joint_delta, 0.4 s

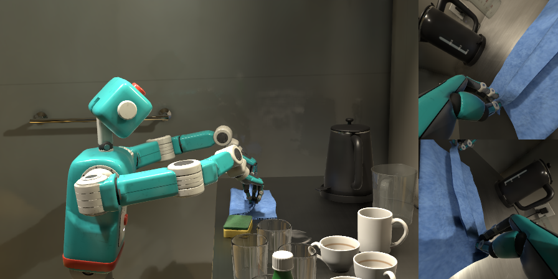R joints 104 -6 -92 60 -107 57 -141, 438 133 52, 4 4 -100, 82 56 6, 2, tips 9 22 83, 11 33 83, 3 34 84, -9 29 80, -18 30 72. L joints 91 69 -71 74 83 -64 1, 435 346 51, 1 0 -100, -100 6 -1, 1, tips 11 -21 82, 15 -33 83, 3 -33 82, -9 -29 81, -17 -30 72. Torso joints 259. Camera 377 -1461 564, -4 98 -21, 100 3 -3

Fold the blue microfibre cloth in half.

R458461498376516456410498t502520493i501491497m500493497r500500500l500501500 L477437496410501534462499t501485494i498508497m500503499r500499500l500500500
